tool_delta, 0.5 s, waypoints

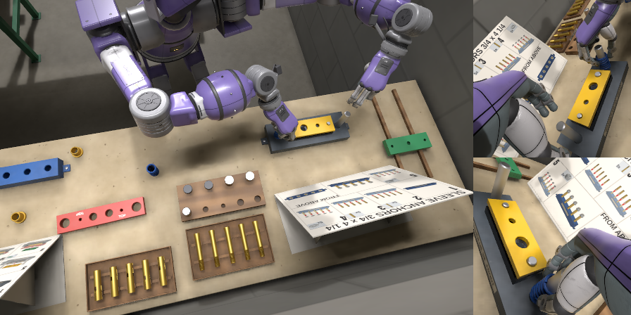R 179 839 368, 0 100 0, 76 0 -65, 24, tips 16 25 124, 24 64 125, 6 65 125, -10 43 55. L 395 734 450, 0 100 0, 44 0 90, 54, tips 15 -12 124, 24 -82 125, 6 -82 125, -10 -40 66. Base. Camera 920, 4 95 31, 100 -4 0

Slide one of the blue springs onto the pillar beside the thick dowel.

R501500511500500500485t501509498i499495499m500496499r500500500 L500500500500500500501t500500500i500500500m500500500r500500500
